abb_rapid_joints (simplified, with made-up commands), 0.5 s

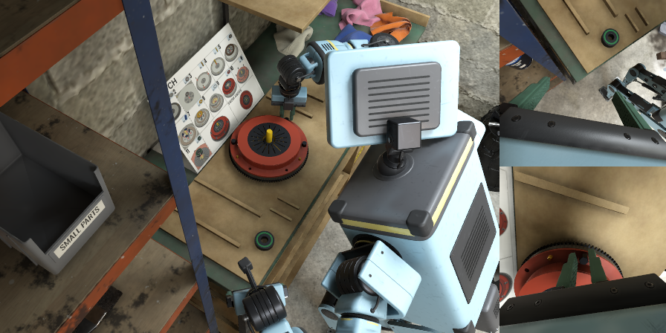R joints 133 40 -92 98 -82 93 -61, 540 -198 72, 0 0 -100, -87 -49 0, 21. L joints 149 115 -79 138 119 -93 -16, 289 398 154, 33 -35 -88, -72 -70 0, 110. Torso joints 301. Base. Camera 89 724 1237, 31 -48 -82, -84 -55 0
T_ROB_R: MoveAbsJ [133.0,40.0,-91.6,97.8,-82.5,93.2,-61.1], v10, fine, tool0;
T_ROB_R: g_MoveTo 20.6;
T_ROB_L: MoveAbsJ [148.9,114.8,-78.5,138.2,118.8,-92.9,-15.6], v10, fine, tool0;
T_ROB_L: g_MoveTo 110.0;
Set_torso [301.5];
Set_base [0.0,0.0,0.0];

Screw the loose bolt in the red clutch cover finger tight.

T_ROB_R: MoveAbsJ [132.9,40.1,-91.5,98.0,-82.6,93.2,-62.7], v10, fine, tool0;
T_ROB_R: g_MoveTo 0.0;
